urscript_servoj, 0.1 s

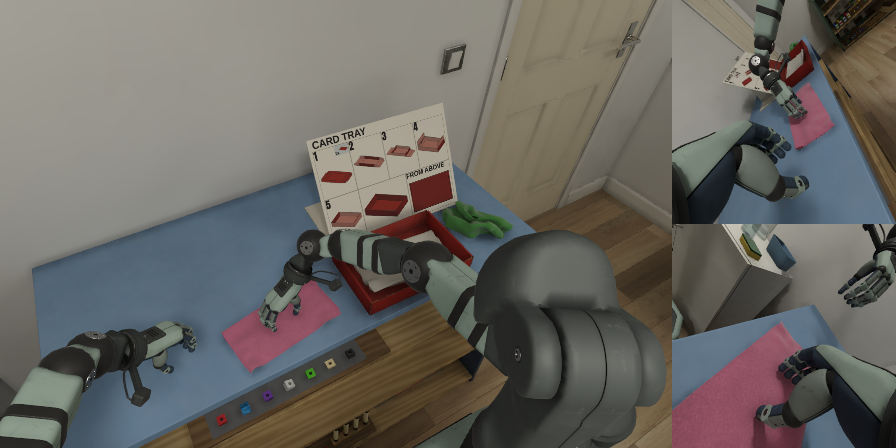R joints 95 -4 22 41 -30 -54 -71, 574 28 19, 0 2 -100, -20 98 2, 50, tips 12 8 105, 18 71 105, 3 71 105, -11 71 102. L joints 131 58 38 99 27 -30 -98, 514 258 135, 4 -8 -100, -49 87 -9, 37, tips 13 -14 104, 18 -64 105, 3 -64 105, -11 -64 102. Torso joints 766. Base. Camera 8 190 911, 63 -33 -71, -46 -89 0
servoj([1.6516, -0.0765, 0.3760, 0.7078, -0.5162, -0.9419, -1.2360]) # right
rq_move(97) # right
set_thumb([0.012, 0.008, 0.105]) # right
set_index([0.018, 0.071, 0.105]) # right
set_middle([0.003, 0.071, 0.105]) # right
set_ring([-0.011, 0.071, 0.102]) # right
servoj([2.2795, 1.0169, 0.6656, 1.7295, 0.4698, -0.5255, -1.7030]) # left
rq_move(137) # left
set_thumb([0.013, -0.014, 0.104]) # left
set_index([0.018, -0.064, 0.105]) # left
set_middle([0.003, -0.064, 0.105]) # left
set_ring([-0.011, -0.064, 0.102]) # left
set_torso([0.766])
set_base([0.000, 0.000, 0.0000])

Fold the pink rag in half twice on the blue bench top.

servoj([1.6398, -0.0809, 0.3681, 0.6988, -0.5103, -0.9372, -1.2393]) # right
rq_move(95) # right
rq_move(138) # left
set_base([0.000, 0.000, 0.0002])
